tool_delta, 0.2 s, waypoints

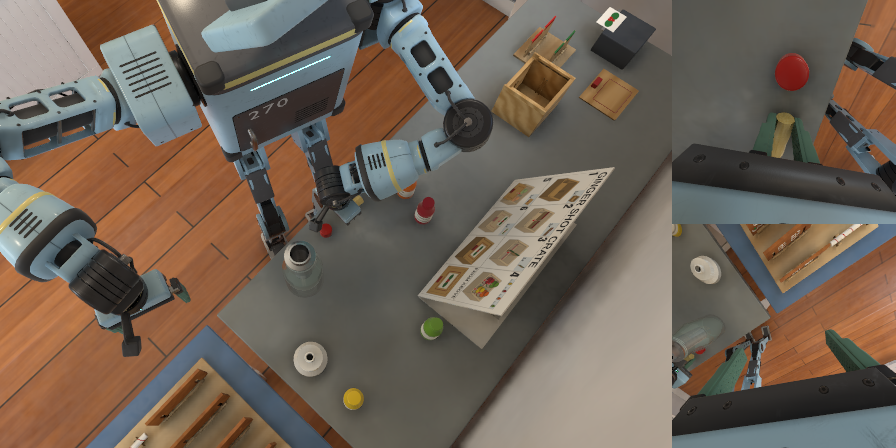R -329 911 187, 0 100 0, -88 0 -47, 110. L 19 1200 504, 13 98 12, -66 0 75, 23. Base. Camera 1219, 0 93 37, 100 0 0

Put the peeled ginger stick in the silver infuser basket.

R500500500 L498500490500500500493 B501501500
